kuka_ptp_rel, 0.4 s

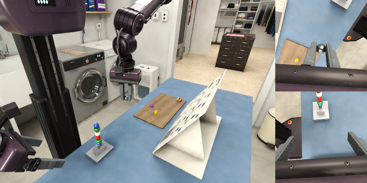R joints -13 51 -4 103 -75 1 4, 327 -224 161, 0 67 -74, 100 0 0, 110. L joints 86 30 -113 115 -68 -13 104, 351 94 198, -1 0 -100, -93 -37 1, 19. Torso joints 916. Base. Camera 704 -319 510, -52 72 -47, 81 58 0

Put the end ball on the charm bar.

L: PTP_REL {A1 -0.50, A2 -13.88, A3 3.25, A4 -4.18, A5 -3.41, A6 1.54, A7 -1.88}
L: GRIP(16.2)
